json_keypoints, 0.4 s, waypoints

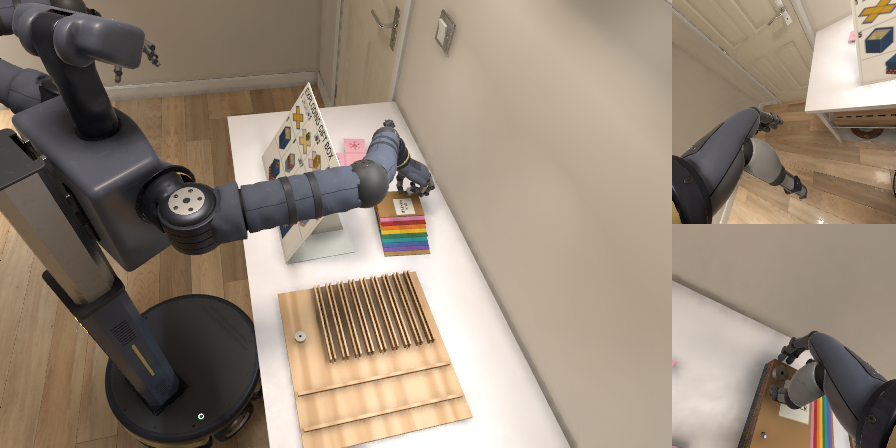R 691 -339 55, -1 0 -100, 66 -75 0, 42, tips 15 20 124, 24 75 125, 6 79 125, -10 40 65, -21 39 59. L 317 374 282, 0 0 -100, -100 0 0, 96, tips 15 12 123, 21 -106 124, 4 -106 125, -13 -107 122, -28 -104 102. Base. Camera -168 -729 1002, 50 38 -78, 66 -75 6
{"right": {"points": [691.7, -339.1, 175.0, 670.8, -315.7, 55.1, 711.3, -362.2, 54.9], "thumb": [15.2, 20.1, 124.1], "index": [23.8, 74.8, 125.2], "middle": [6.0, 78.7, 124.8], "ring": [-9.6, 40.1, 65.4], "little": [-21.2, 39.3, 59.1]}, "left": {"points": [317.4, 374.4, 402.0, 259.3, 374.4, 282.1, 375.3, 374.4, 282.0], "thumb": [15.0, 12.0, 123.1], "index": [21.1, -105.6, 124.2], "middle": [4.0, -106.2, 125.3], "ring": [-12.6, -106.9, 121.5], "little": [-28.1, -104.4, 102.2]}, "base": [0.0, 0.0, 0.000]}

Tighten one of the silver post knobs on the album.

{"right": {"points": [690.5, -339.2, 177.4, 665.0, -323.8, 57.4, 715.9, -354.2, 57.4], "thumb": [15.2, 17.9, 124.2], "index": [24.0, 74.6, 125.1], "middle": [6.0, 74.5, 124.9], "ring": [-9.6, 40.1, 65.2], "little": [-21.2, 39.3, 59.3]}, "left": {"points": [316.9, 374.0, 402.2, 258.9, 374.0, 282.2, 374.9, 374.0, 282.3]}, "base": [0.0, -0.2, 0.000]}
